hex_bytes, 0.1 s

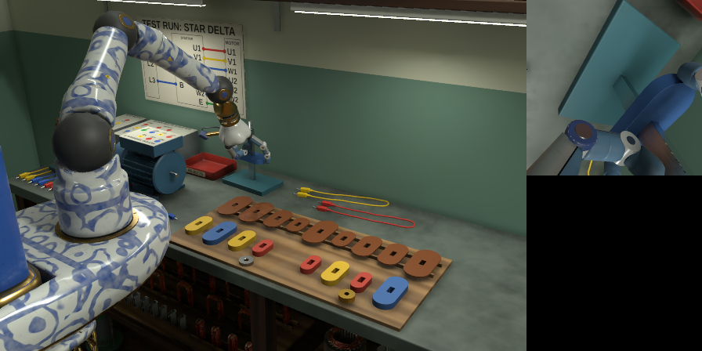R -71 608 1522, 22 94 28, 58 -35 73, 91, tips 0 27 99, 59 32 146, -59 31 146. Base. Camera 693, -1 39 92, 100 3 0

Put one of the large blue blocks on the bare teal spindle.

8097B98A980080080075A800800800800800800800800800800800800
